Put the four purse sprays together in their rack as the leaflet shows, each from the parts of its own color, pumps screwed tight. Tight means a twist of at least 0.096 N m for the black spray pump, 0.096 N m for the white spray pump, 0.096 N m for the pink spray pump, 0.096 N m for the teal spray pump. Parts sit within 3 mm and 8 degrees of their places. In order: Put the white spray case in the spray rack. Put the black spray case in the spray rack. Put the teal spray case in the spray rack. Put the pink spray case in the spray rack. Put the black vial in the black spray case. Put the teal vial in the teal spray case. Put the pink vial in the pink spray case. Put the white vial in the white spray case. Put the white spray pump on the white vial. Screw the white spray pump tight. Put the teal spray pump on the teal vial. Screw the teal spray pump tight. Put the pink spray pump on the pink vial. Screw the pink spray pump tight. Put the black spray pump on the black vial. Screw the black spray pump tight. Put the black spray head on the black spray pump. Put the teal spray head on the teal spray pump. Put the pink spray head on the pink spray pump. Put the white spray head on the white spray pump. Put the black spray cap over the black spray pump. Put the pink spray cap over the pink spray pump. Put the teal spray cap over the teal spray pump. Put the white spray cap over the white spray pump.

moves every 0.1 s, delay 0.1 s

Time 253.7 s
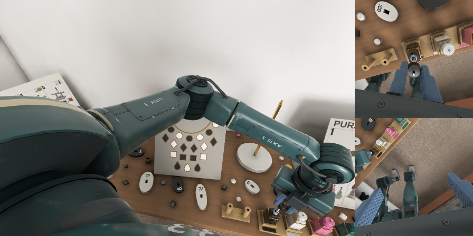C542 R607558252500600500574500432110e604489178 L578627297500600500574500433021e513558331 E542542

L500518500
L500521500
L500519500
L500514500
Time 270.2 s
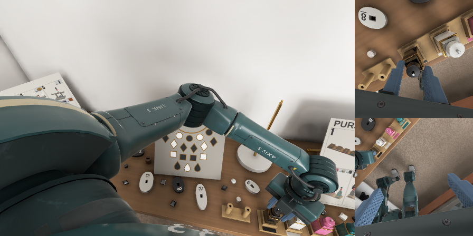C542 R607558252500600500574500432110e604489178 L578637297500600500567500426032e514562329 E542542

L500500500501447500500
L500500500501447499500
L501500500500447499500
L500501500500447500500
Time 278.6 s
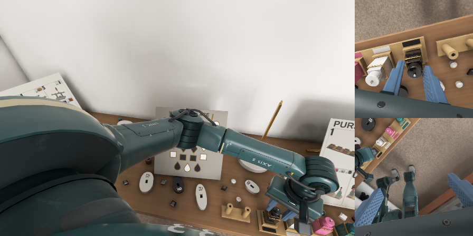C542 R607558252500600500574500432110e604489178 L578638297500600500415500553032e509578325 E542542

L500500499501465500500
L500500500501482500500
L500500500500493500500
hold
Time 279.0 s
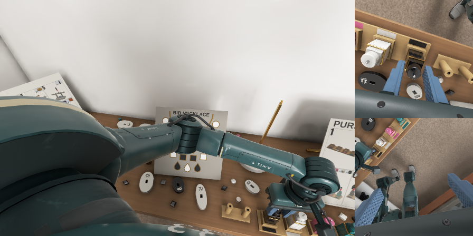C542 R607558252500600500574500432110e604489178 L578638297500600500401500511032e508581323 E542542

hold
L500500500500501500468
hold
hold
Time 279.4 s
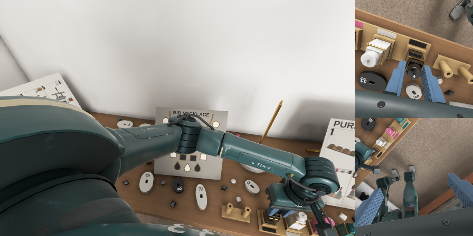C542 R607558252500600500574500432110e604489178 L578638297500600500401500511024e508581323 E542542

hold
L500500500500503500500
L500500500500522500500
L500500500500542500500
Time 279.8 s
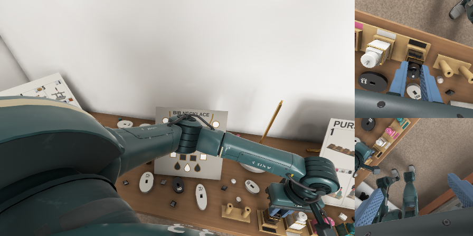C542 R607558252500600500574500432110e604489178 L578638297500600500402500517021e508581323 E542542

L500500500500551500500
L501500501500553500500
L501500501499554500500
L501501500499553500500
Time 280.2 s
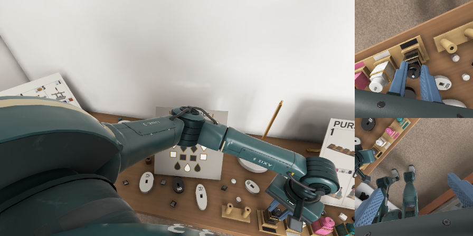C542 R607558252500600500574500432110e604489178 L578638297499600500441499581021e510576326 E542542

L500501500500553499500
L500501500500554499500
L501501500499553500500
L501501500499553500500
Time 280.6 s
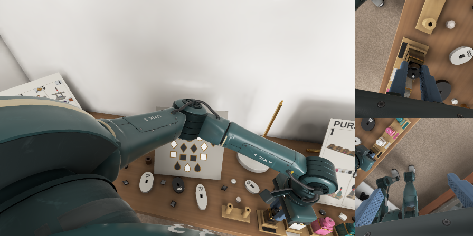C542 R607558252500600500574500432110e604489178 L578638297500600500518500598021e511572327 E542542

L501501500500553500500
L500501500500553500500
L500501500500553500500
L500501500500553500500
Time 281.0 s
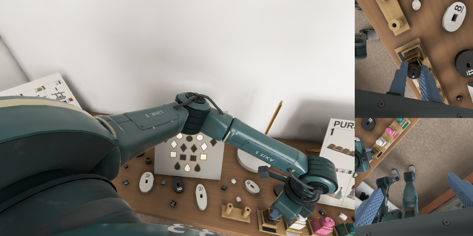C542 R607558252500600500574500432110e604489178 L578638297500600500583500556021e512568328 E542542

L500501499500553500500
L500501499499553501500
L500501499499553501500
L500501500499554500500
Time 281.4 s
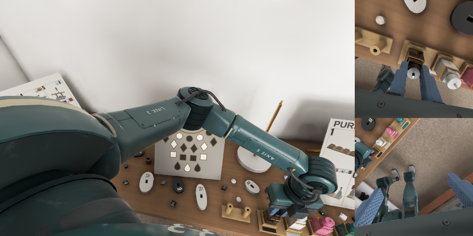C542 R607558252500600500574500432110e604489178 L578638297500600500595500470022e513564329 E542542

L500500500500554500500
L500500500500551500500
L501500500500532500500
L501500500500512500500
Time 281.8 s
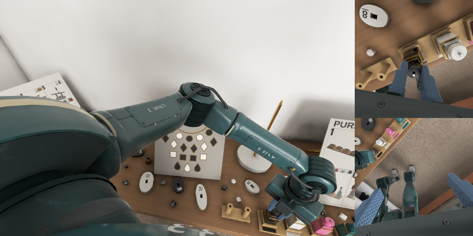C542 R607558252500600500574500432110e604489178 L578638297500600500558500419021e514562329 E542542

hold
hold
L500500499500500500516
hold
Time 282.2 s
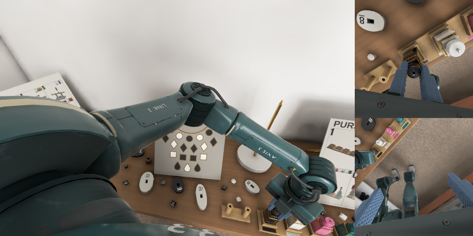C542 R607558252500600500574500432110e604489178 L578638297500600500555500416021e514562329 E542542

hold
hold
L500500501
hold
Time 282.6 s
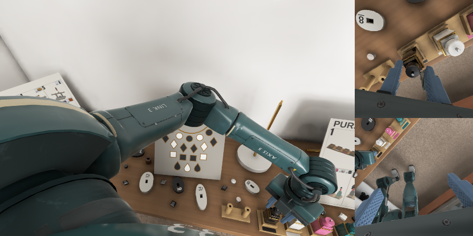C542 R607558252500600500574500432110e604489178 L578638297500600500555500416037e514562329 E542542

hold
hold
L500484500
L497469501
L485465506500497500500e483486517
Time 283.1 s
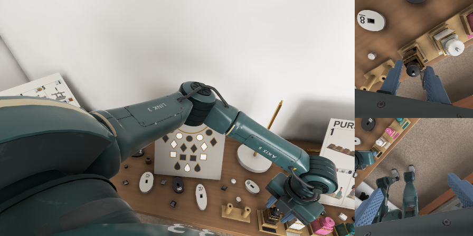C542 R607558252500600500574500432110e604489178 L578636297500600500555500416037e514560330 E542542

L469471512500493500489e472488523
L458483517500491500500e462490526
L452493519499491501500e456493525
L450500520499491501500
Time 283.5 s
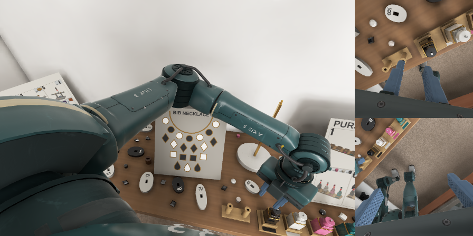C542 R607558252500600500574500432110e604489178 L567623302501600500562500421028e503554339 E542542

L449503520500491501500
L448505519500491501500
L448506519500491501500
L450507520500492500500
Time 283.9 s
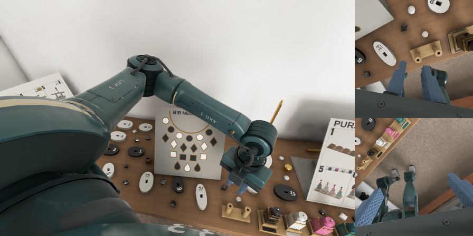C542 R607558252500600500574500432110e604489178 L545624310500600500572500430026e481553347 E542542

L450507520500492500500
L449507519500491501500
L450507519500491501500
L450508520500491501500
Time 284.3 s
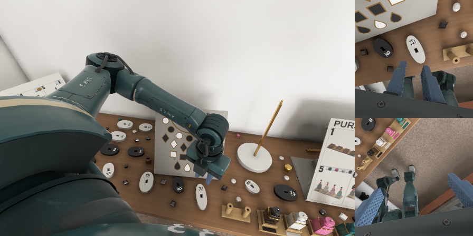C542 R607558252500600500574500432110e604489178 L520627320500600500581500442026e450552347 E542542

L451508519500492500500
L450508520500492500500
L450509519500491500500
L450509519500491501500
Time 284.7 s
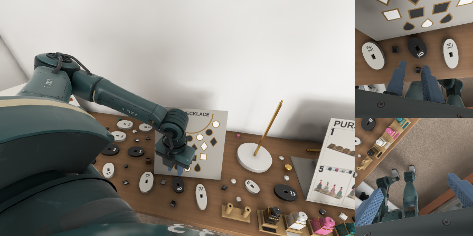C542 R607558252500600500574500432110e604489178 L498631329501600500588500453026e426549338 E542542

L450510519500492501500
L451510520500491500500
L450511520500491500500
L451511519500492500500
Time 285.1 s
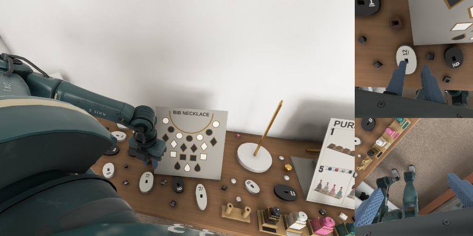C542 R607558252500600500574500432110e604489178 L477635338501600500594500465026e410544326 E542542

L452511518500492500500
L456510517500492501500e483494480
L462509515500493501500e487498485
L478505509
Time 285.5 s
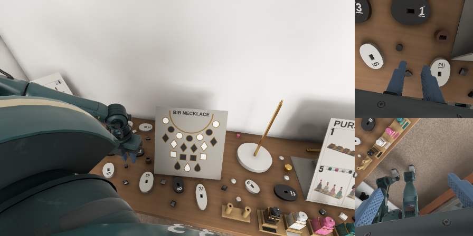C542 R607557252500600500574500432110e604488178 L456639346500600500597500476026e402540317 E542542

L493502503
hold
hold
L501515501500499500500
